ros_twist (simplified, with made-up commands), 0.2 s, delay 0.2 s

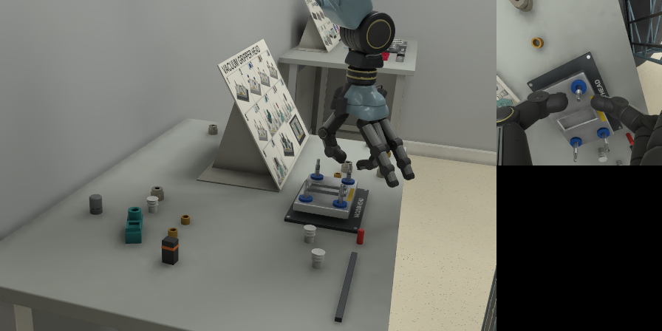R 296 23 77, 0 0 -100, -93 36 0, 30, tips 0 -27 158, 30 119 162, 0 26 161, -30 119 161. Base. Camera 49 1141 488, 37 -86 -35, -91 -41 5

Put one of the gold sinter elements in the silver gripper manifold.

twist: {linear: {x: 0.104, y: 0.197, z: 0.019}, angular: {x: 0.02, y: 0.01, z: -0.20}}
gripper: {position: 0.030}
thumb: {thumb_x: 0.000, thumb_y: 0.000, thumb_z: 0.000}
index: {index_x: 0.000, index_y: 0.006, index_z: -0.006}
middle: {middle_x: 0.000, middle_y: 0.000, middle_z: 0.000}
ring: {ring_x: 0.000, ring_y: 0.000, ring_z: 0.000}
cmd_vel: {linear: {x: 0.000, y: 0.000}, angular: {z: 0.00}}
